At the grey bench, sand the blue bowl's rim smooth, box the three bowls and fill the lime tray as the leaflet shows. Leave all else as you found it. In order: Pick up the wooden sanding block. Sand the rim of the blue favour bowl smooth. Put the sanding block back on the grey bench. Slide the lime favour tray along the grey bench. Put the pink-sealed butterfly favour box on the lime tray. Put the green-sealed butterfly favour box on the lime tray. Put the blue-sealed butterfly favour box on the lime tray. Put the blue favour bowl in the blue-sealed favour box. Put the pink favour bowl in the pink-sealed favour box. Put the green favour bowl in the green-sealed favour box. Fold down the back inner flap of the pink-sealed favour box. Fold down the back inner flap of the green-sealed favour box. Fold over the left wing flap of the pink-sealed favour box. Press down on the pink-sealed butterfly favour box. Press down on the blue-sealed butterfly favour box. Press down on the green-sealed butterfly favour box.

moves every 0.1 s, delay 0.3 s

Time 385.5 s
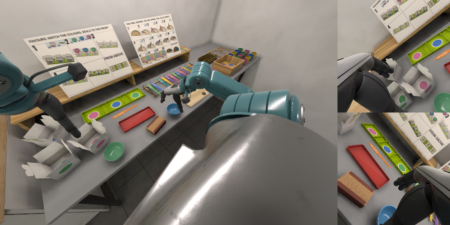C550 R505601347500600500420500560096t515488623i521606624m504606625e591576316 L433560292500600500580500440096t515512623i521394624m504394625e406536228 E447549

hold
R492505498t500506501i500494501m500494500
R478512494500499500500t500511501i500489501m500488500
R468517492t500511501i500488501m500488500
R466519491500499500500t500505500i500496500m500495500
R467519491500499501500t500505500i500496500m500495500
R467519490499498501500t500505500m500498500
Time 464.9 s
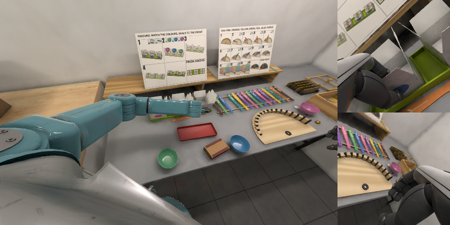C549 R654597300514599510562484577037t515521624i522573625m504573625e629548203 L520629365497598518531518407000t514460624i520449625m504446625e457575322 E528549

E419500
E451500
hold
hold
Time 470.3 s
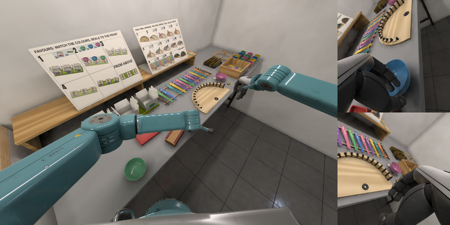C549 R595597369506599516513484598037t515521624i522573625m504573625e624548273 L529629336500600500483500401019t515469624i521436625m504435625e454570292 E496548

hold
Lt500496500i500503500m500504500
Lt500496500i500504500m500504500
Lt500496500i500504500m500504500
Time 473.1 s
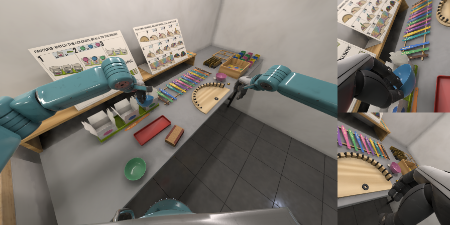C549 R595597369506599516513484598037t515521624i522573625m504573625e624548273 L467590348501600499499499400000t517458623i524448625m505445625e402553288 E496548

L461515508e483502484
L481510504t503478490i495515492
L496502501501499500500
hold
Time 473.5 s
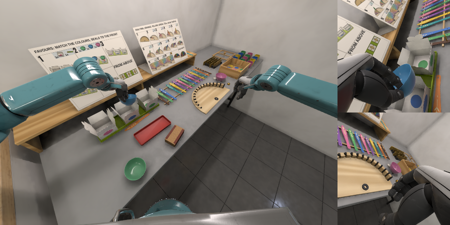C549 R595597369506599516513484598037t515521624i522573625m504573625e624548273 L444593353500600500504500400000t517458623i524448625m505445625e390552279 E496548

Li502514494
L501502500
L502514500
L503527499i500516493
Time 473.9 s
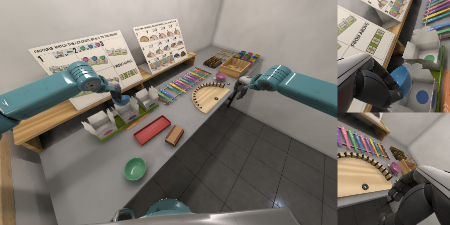C549 R595597369506599516513484598037t515521624i522573625m504573625e624548273 L439595354500600500505500400000t515458623i517447624m505447624e388553277 E496548

L503539499
L502545500
L500543500498500500500
L500536500497500500500
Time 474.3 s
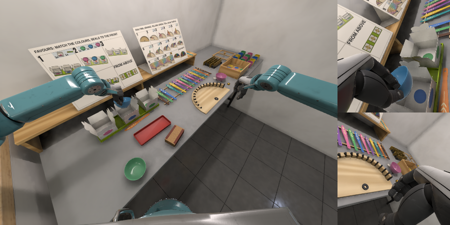C549 R595597369506599516513484598037t515521624i522573625m504573625e624548273 L440601354500600500505500400000t516458623i519446625m505447624e389556277 E496548

L500526501496500500500
L500519500495500500500e506503504
L500515501495500500500e506501505
L500514501496500500500e506502504
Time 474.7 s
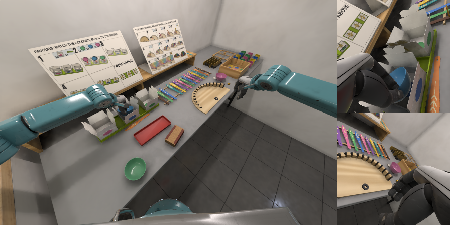C549 R595597369506599516513484598037t515521624i522573625m504573625e624548273 L440618354500600498505498400000t516458623i516447625m505447624e391563276 E496548

L500510500497500500500t502478490m500506497
hold
hold
hold
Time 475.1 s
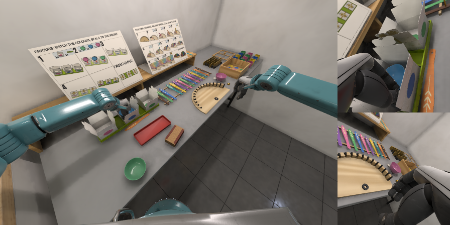C549 R595597369506599516513483598037t515521624i522573625m504573625e624548273 L440625354500600491505491401000t516459623i517447624m505448624e394565279 E496548

hold
R500478501 L499505499t501489496i502509496m500502499
R500457501 L499503499t500501500i500501500m500501500
R500446501 Li500499500m500499500
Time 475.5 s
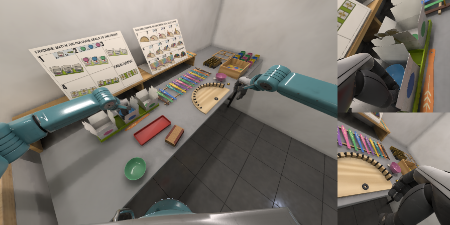C549 R595598369506599516513483598037t515521624i522573625m504573625e624548274 L440625354500600490505490401000t516459623i517447624m505448624e394564279 E496548

R500450500 L500503500t500501500i499498500m500498500
R500468500 Lt500502500i499498500m500497500
R499488500 L499503501i499498500
Lt500503500
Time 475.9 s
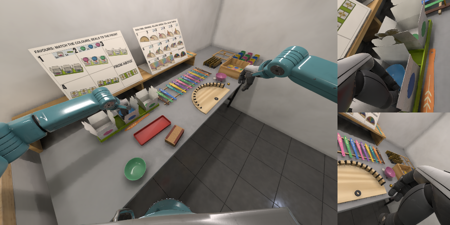C549 R595580369506598516513483598037t515521624i522573625m504573625e624544273 L440625354500600490505490401000t516460623i517446625m504447624e394564279 E496548

L500502501
hold
L499500500t501502501
L499494500
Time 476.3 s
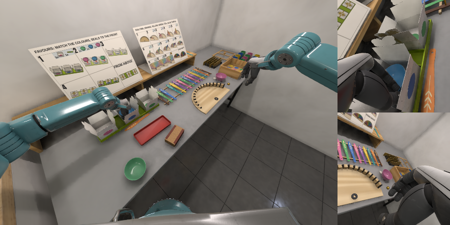C549 R595575369506599516513484598037t515521624i522573625m504573625e624542274 L440625354500599490505490401002t515462623i516444624m504445624e394564279 E496548

L500486500
L501473500503500500500
L500463499505499500500i501499500m500499500
L499458499506499500500t499501500i502498501m500498501
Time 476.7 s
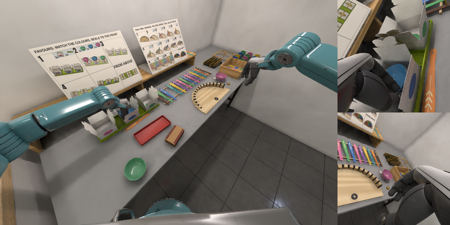C549 R595575369506599516513484598037t515521624i522573625m504573625e624542274 L440623354500599489505489401004t516464624i516444624m504445624e395564279 E496548

L500457499506500500500i503498501m500497501
L500456499i502498500e493480500
L500459499502500500500i502499500
L500474500i502499500
